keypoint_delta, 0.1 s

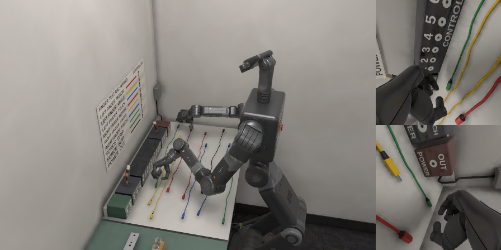R -38 1250 2067, 14 77 63, -97 -1 23, 6, tips 17 32 106, 18 62 107, 6 43 74, -10 40 66, -21 39 60. L -169 1253 1461, -10 76 -64, 97 -5 -22, 6, tips 18 -31 106, 18 -61 107, 6 -43 74, -10 -40 66, -21 -39 59. Base. Camera 1296, -1 53 85, 100 1 0

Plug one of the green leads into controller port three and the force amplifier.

R494505501506499500497499503t500500500i500500500m500500500r500500499l500500499 L496504498496501501487499503t500500500i500499500m500500500r500500499l500499500 B500500500
